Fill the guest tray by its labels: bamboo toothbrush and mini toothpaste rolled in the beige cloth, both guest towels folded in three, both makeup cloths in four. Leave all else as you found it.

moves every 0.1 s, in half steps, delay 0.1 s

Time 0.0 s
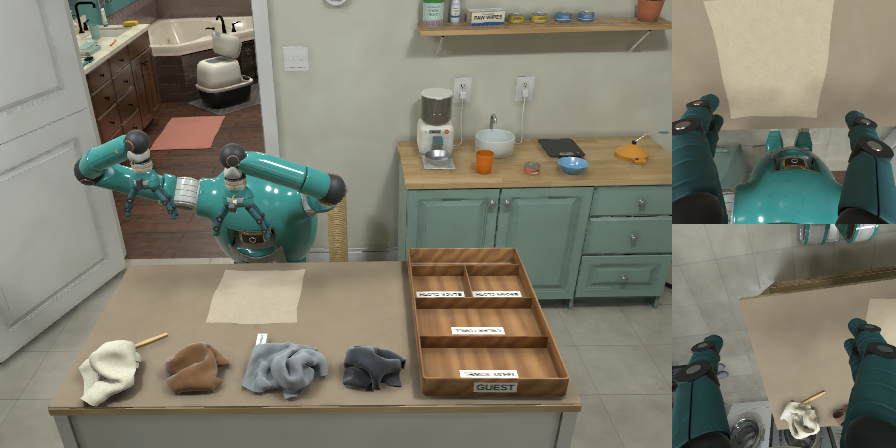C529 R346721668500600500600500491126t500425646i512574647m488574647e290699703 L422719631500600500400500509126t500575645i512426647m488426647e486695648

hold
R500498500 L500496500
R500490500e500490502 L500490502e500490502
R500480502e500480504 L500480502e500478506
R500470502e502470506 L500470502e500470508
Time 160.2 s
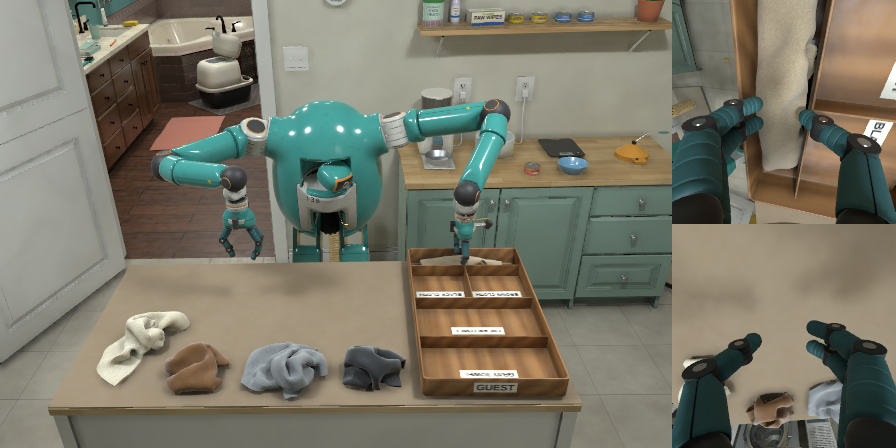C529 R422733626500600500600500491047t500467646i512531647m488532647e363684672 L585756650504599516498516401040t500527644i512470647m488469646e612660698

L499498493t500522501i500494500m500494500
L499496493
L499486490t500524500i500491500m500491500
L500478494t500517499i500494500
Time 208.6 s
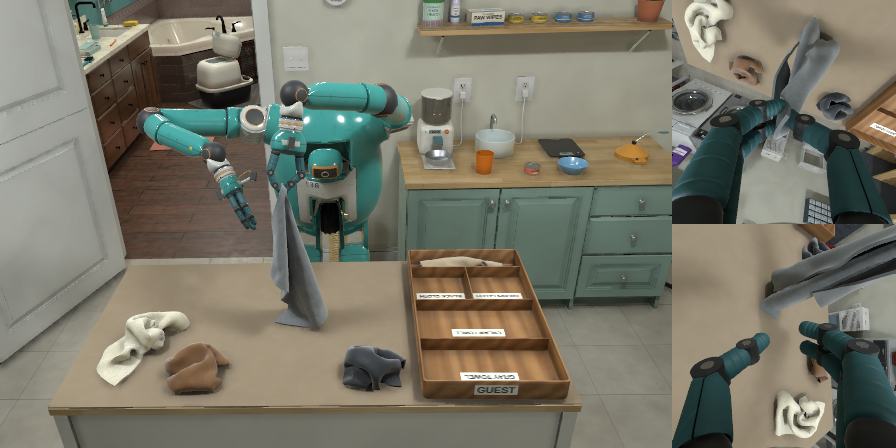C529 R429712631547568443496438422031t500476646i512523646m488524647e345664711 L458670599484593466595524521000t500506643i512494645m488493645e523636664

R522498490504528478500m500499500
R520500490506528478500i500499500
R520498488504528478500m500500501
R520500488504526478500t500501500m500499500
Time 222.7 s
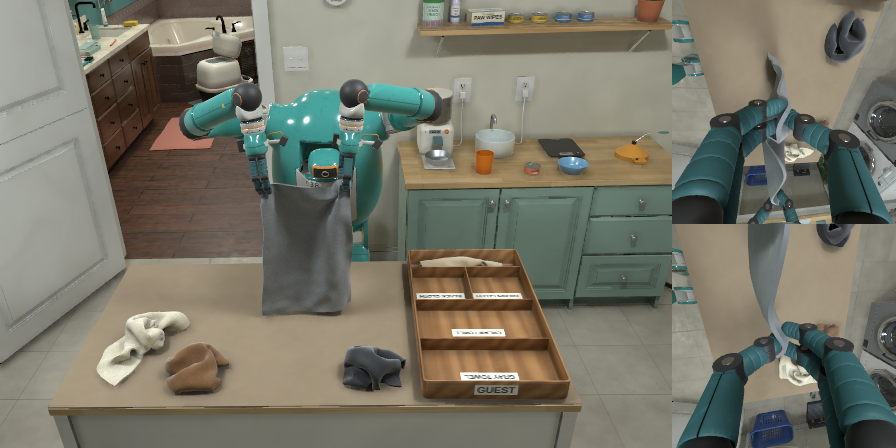C529 R445672605511598483500483401000t500493646i512506647m488503646e392648664 L497672606488599488502488401000t500506643i512494645m488493645e555640662

hold
hold
hold
hold
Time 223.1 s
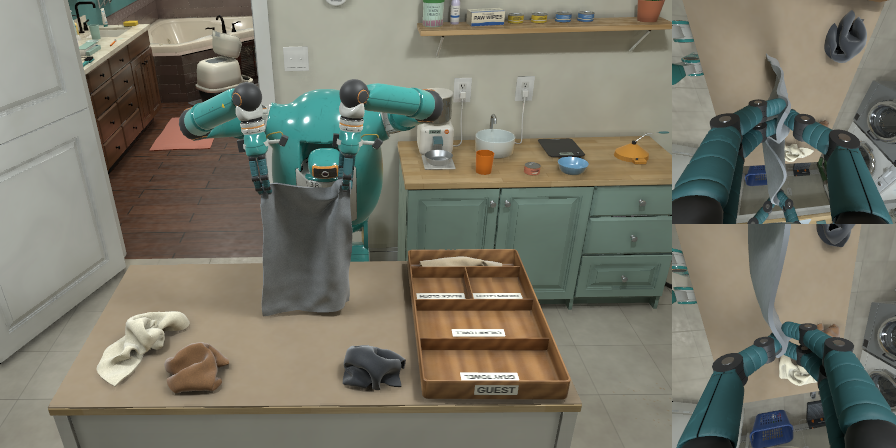C529 R445672605511598483500483401000t500493646i512506647m488503646e392648664 L497672606488599488502488401000t500506643i512494645m488493645e555640662

hold
hold
E501500
E514500
E541502
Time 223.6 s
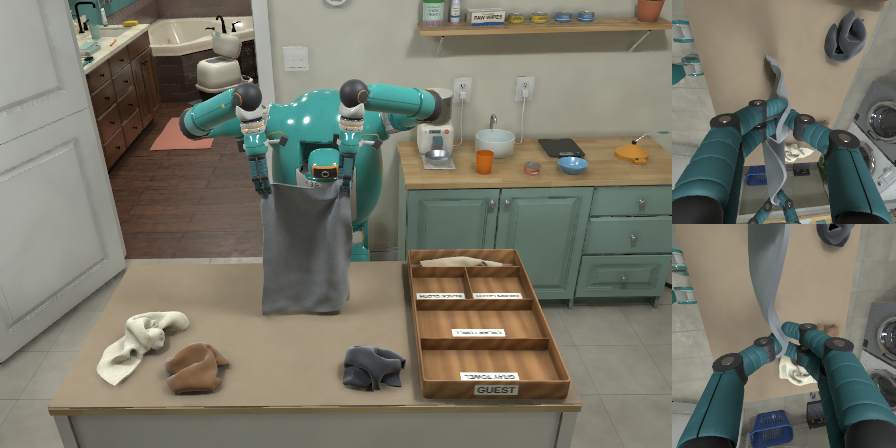C529 R445672605511598483500483401000t500493646i512506647m488503646e392648664 L497672606488599488502488401000t500506643i512494645m488493645e555640662

E575505
E604507
E621508
E622507
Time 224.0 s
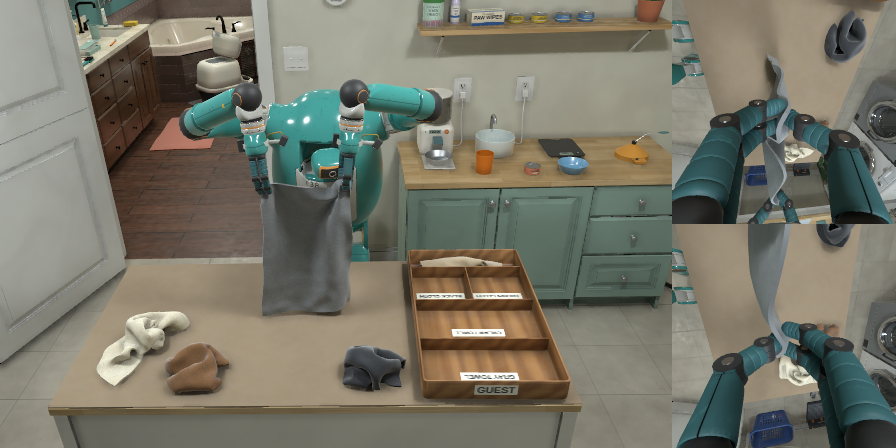C529 R445672605511598483500483401000t500493646i512506647m488503646e392648664 L497672606488599488502488401000t500506643i512494645m488493645e555640662

E606506
E574505
hold
hold
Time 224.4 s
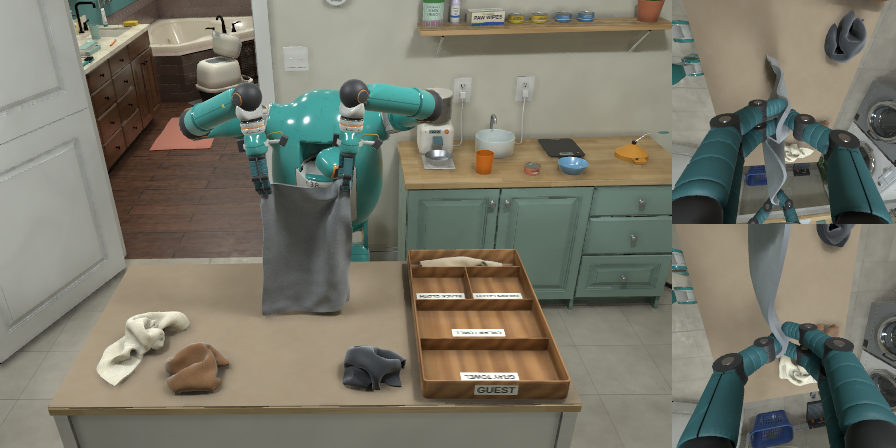C529 R445672605511598483500483401000t500493646i512506647m488503646e392648664 L497672606488599488502488401000t500506643i512494645m488493645e555640662

hold
hold
hold
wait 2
R500494497494500500500 L501494499494500500500
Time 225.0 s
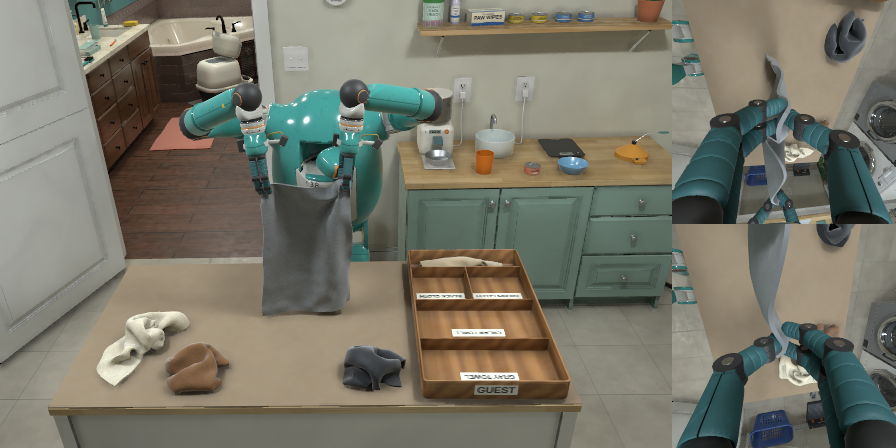C529 R445672605511598483500483401000t500493646i512506647m488503646e392648664 L497672606488599488502488401000t500506643i512494645m488493645e555640662

R499488493489500500500 L501488496489500500500
R499482493484500498500 L501482493483500500500
R499480493482500498500 L502478490479500501500
R499478490480502500500 L500476489476502501500
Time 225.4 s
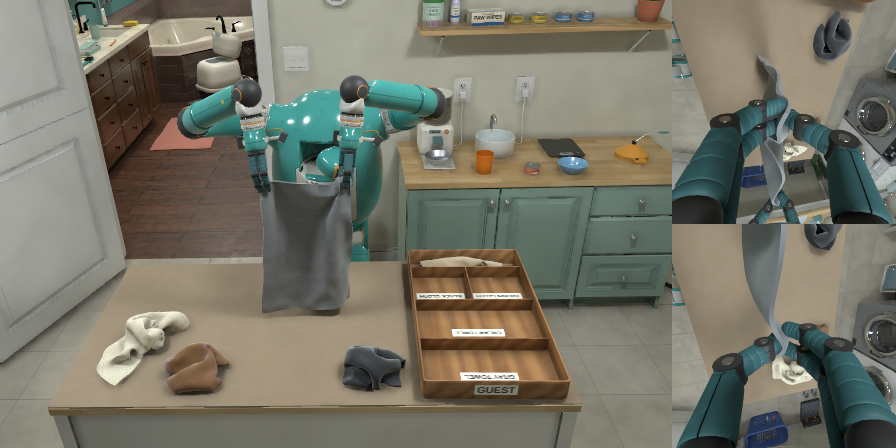C529 R445669604512596474500474403000t500493646i512506647m488503646e390648664 L497669604488597478502478402000t500506643i512494645m488494645e557639663

R499476487479502501500 L502476487476502501500
R499474487477500500500 L502474487475500500500
R500474489475500500500 L502474487475500500500
R499474490475500500500 L502474487475502500500
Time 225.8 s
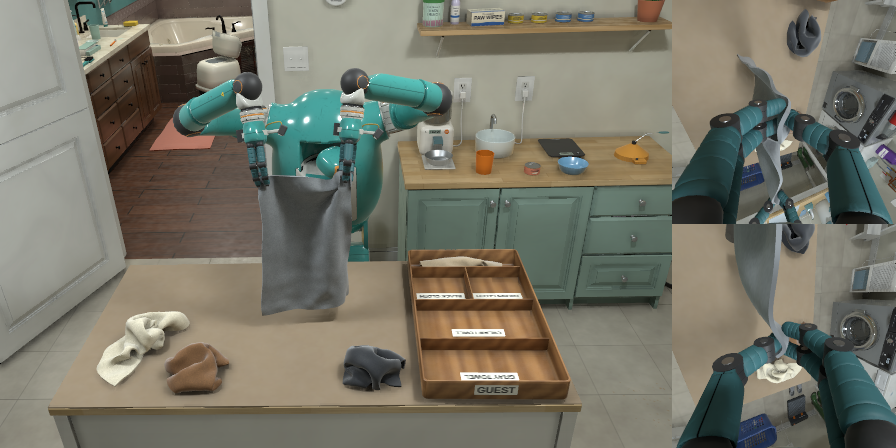C529 R445663600511589456499456410000t500493646i512506647m488503646e386646667 L497663601488590458501458409000t500506643i512494645m488494645e562636666

R497476489477502500500 L502476487475500500500
R499480490480502500500 L502478487476500501500
R499482490483500500500 L502482487480500500500
R499486493486500500500 L503486492483500500500
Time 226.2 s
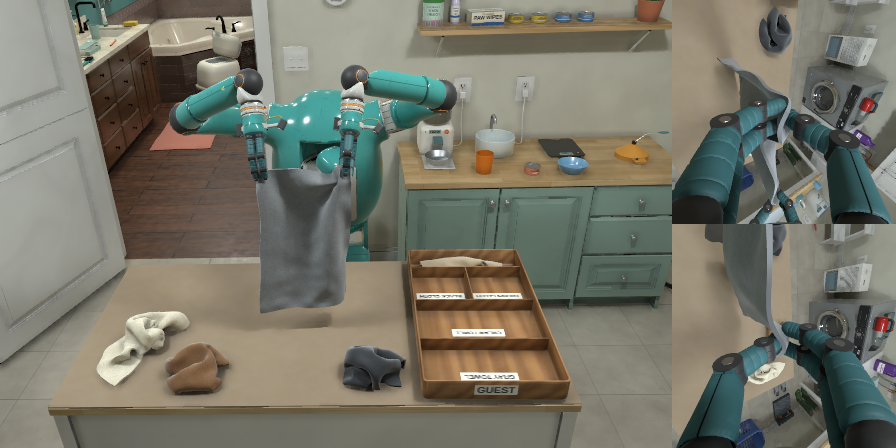C529 R444658598511581443498443418000t500493646i512506647m488503646e383646669 L498658597488581443501443418000t500506643i512494645m488494645e566635667

R500490494489500500500 L500490494489502500500
R500494497 L500494497494500500500
hold
hold
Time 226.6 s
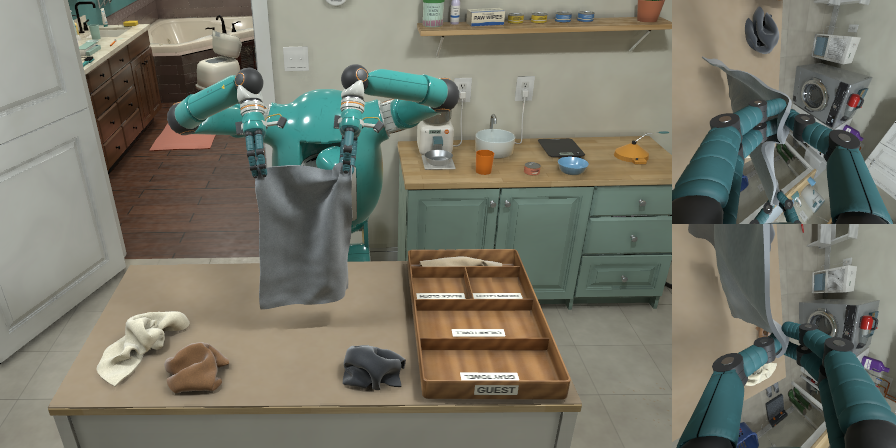C529 R444657597511578439498439421000t500493646i512506647m488503646e383646669 L498656597488578439501438421000t500506643i512494645m488494645e567634668

hold
hold
B500502500
B500507500
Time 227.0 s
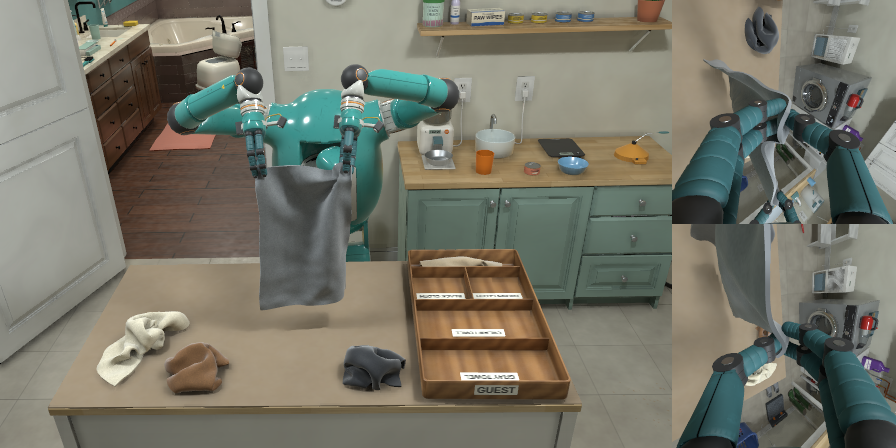C529 R444657597511578439498439421000t500493646i512506647m488503646e383646669 L498656597488578439500438421000t500506643i512494645m488494645e567634668

B500514500
B500520500
B500526500
B500530500
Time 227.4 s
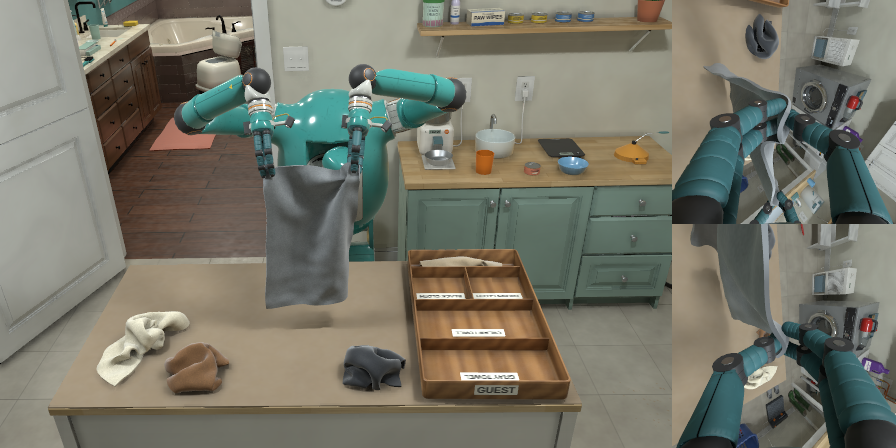C529 R452657597511579439498439421000t500493646i512506647m488503646e391646669 L506656597488578439501438421000t500506643i512494645m488494645e575634668

B500532500
B500533500
B500533500
B500530500
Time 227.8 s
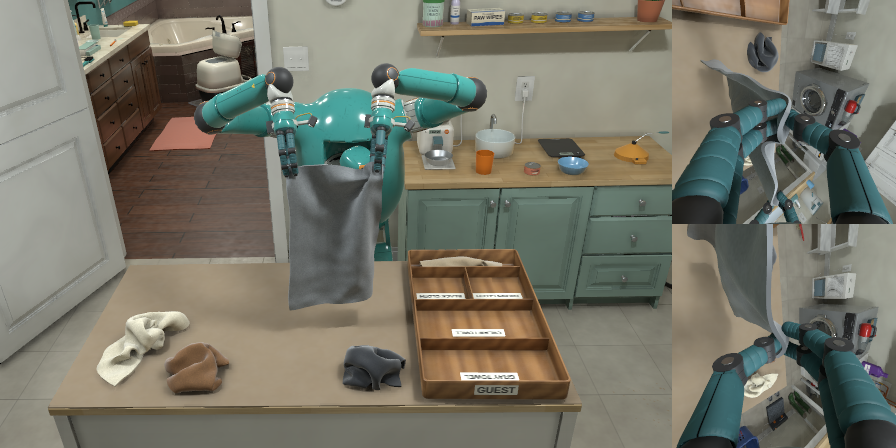C529 R467657597511579439498439421000t500493646i512506647m488503646e406646669 L521657597488578439501438421000t500506643i512494645m488494645e590634668

B500527500
B500522500
B501517500
B501510500
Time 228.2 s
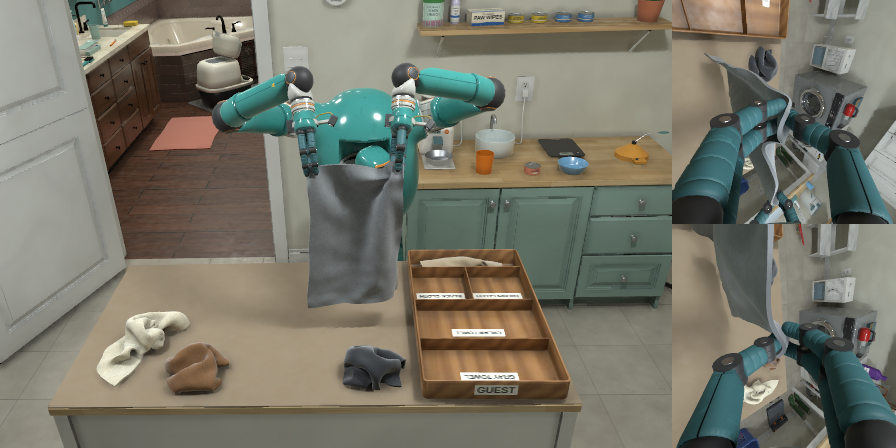C529 R478657597511579439498439421000t500493646i512506647m488503646e416646669 L531656597488578439501438421000t500506643i512494645m488494645e600634668

hold
B499501500
hold
B500502499
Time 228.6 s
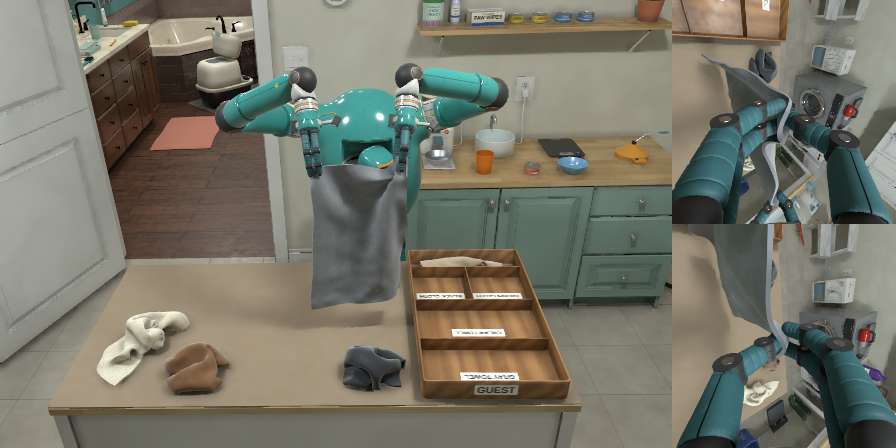C529 R478657597511579439498439421000t500493646i512506647m488503646e417646669 L532657596488578439500438421000t500506643i512494645m488494645e601634668

B501504500
B500505500
B500505500
B500506500
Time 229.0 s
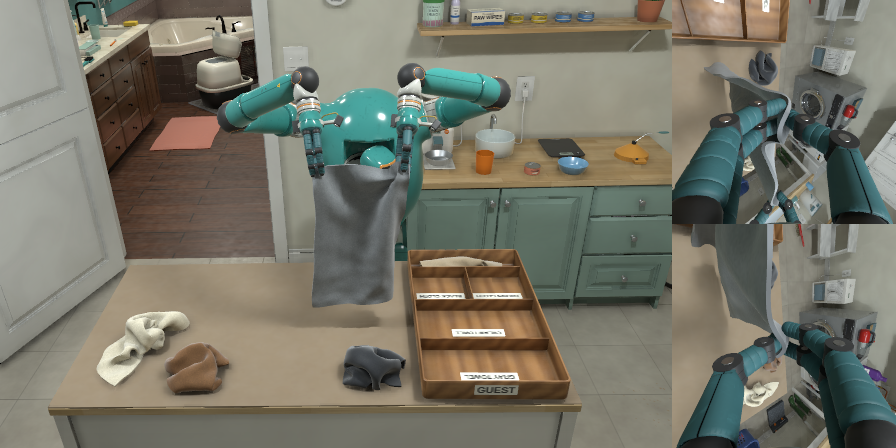C529 R480657597511579439498439421000t500493646i512506647m488503646e419646669 L534657596488578439501438421000t500506643i512494645m488494645e603634668

B500507500
B500507500
B500508500
B500509500
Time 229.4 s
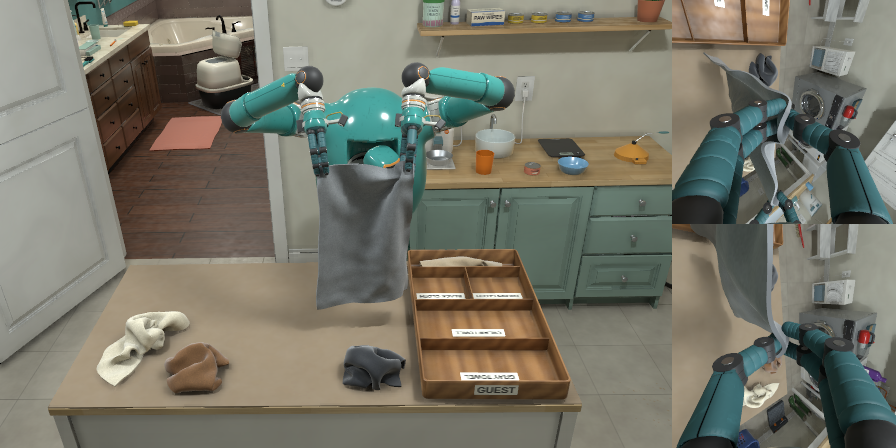C529 R483657597511579439498439421000t500493646i512506647m488503646e422646669 L537657596488578439501438421000t500506643i512494645m488494645e606634668

B500509500
B500509500
B500510500
B500510500
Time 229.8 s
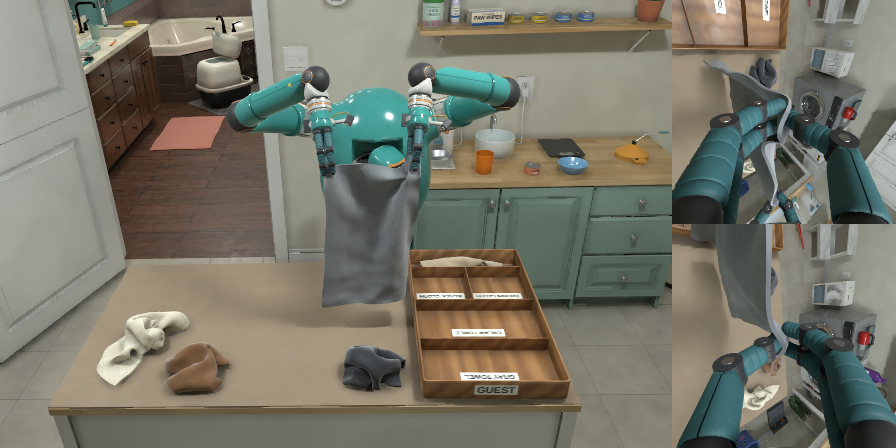C529 R487657597511579439498439421000t500493646i512506647m488503646e426646669 L541656596488578439500438421000t500506643i512494645m488494645e610634668

B500510500
B500511500
B500511500
B500511500
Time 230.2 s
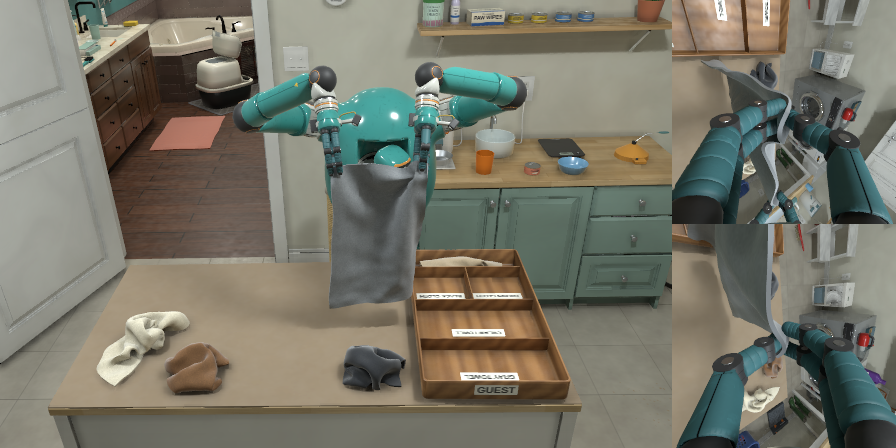C529 R492657597511579439498439421000t500493646i512506647m488503646e429646669 L545656596488578439500438421000t500506643i512494645m488494645e613634668

B500510500
B500510500
B500510500
B500510500
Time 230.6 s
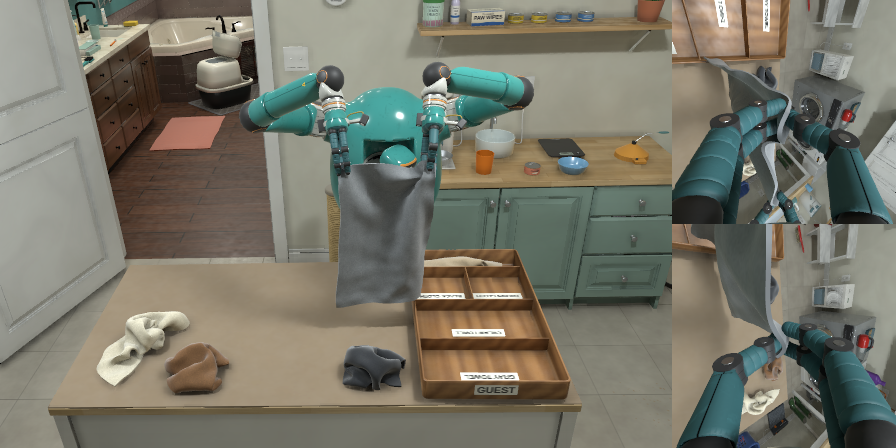C529 R497657597511579439498439421000t500493646i512506647m488503646e435646669 L550657596488578439500438421000t500506643i512494645m488494645e619634668

B500509500
B500509500
B500508500
B500508500
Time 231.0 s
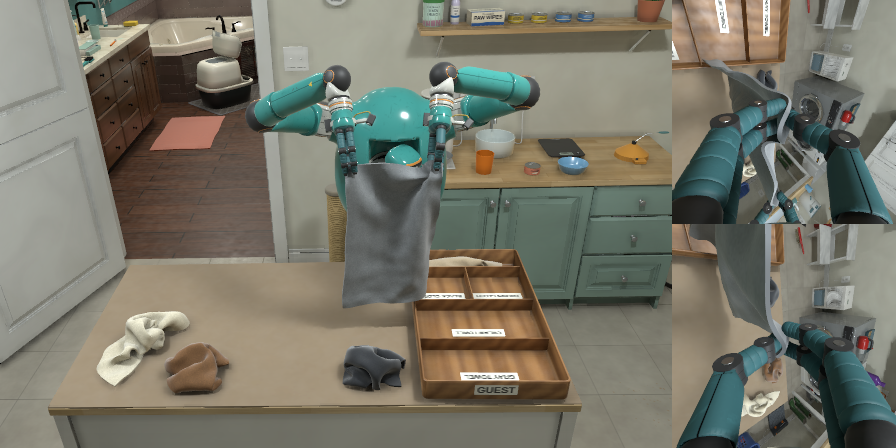C529 R501657597511579439498439421000t500493646i512506647m488503646e439646669 L554657596488578439500438421000t500506643i512494645m488494645e623634668

B500507500
B500506500
B500505500
B500505500
